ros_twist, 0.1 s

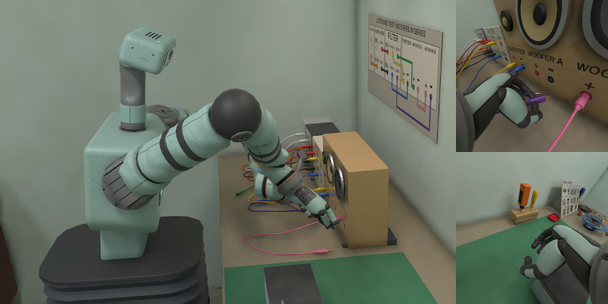R 493 -178 995, 38 25 -89, 45 -89 -6, 12, tips 14 23 90, 14 56 92, 5 37 62. L 528 181 839, 56 -23 -80, -38 -92 -1, 2, tips 14 -27 90, 16 -46 92, 5 -37 54. Base. Camera 288 -1239 1562, -1 94 -33, 100 -2 -9

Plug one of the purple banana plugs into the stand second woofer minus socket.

right_twist: {linear: {x: 0.000, y: 0.000, z: 0.000}, angular: {x: 0.00, y: 0.00, z: 0.00}}
right_gripper: {position: 0.012}
right_thumb: {thumb_x: 0.000, thumb_y: 0.000, thumb_z: 0.000}
right_index: {index_x: 0.000, index_y: 0.000, index_z: 0.000}
right_middle: {middle_x: 0.000, middle_y: 0.000, middle_z: 0.000}
left_twist: {linear: {x: 0.011, y: -0.118, z: 0.128}, angular: {x: 0.39, y: 0.40, z: 0.24}}
left_gripper: {position: 0.000}
left_thumb: {thumb_x: -0.001, thumb_y: -0.014, thumb_z: -0.004}
left_index: {index_x: -0.002, index_y: 0.010, index_z: -0.008}
left_middle: {middle_x: 0.000, middle_y: 0.000, middle_z: 0.000}
cmd_vel: {linear: {x: 0.000, y: 0.000}, angular: {z: 0.00}}
